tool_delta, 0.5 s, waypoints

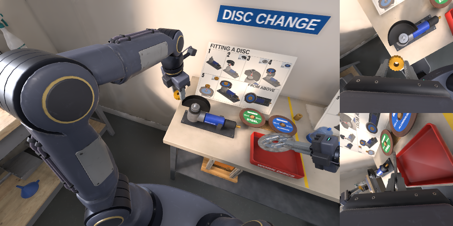R 454 501 252, -46 64 61, 39 77 -51, 6. L 35 405 436, 18 98 12, 56 0 -83, 43. Camera 623, 0 77 63, 100 0 0

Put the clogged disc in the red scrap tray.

R502519519500500500494 L500500500500500500489
